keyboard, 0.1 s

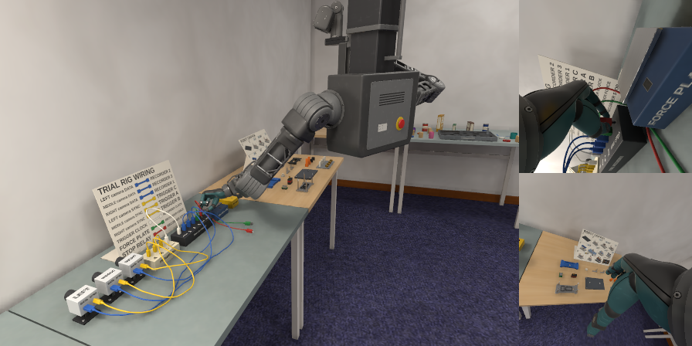R 431 128 1688, 0 100 0, -60 0 80, 96, tips 15 -12 123, 21 106 124, 4 106 125, -13 107 122. L -289 616 1354, -46 69 -56, 88 28 -39, 0, tips 9 -37 123, 16 -59 127, 6 -45 63, -10 -43 56. Base. Camera 681, -1 30 95, 100 4 0

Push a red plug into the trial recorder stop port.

L> f1 w1 k1 j1
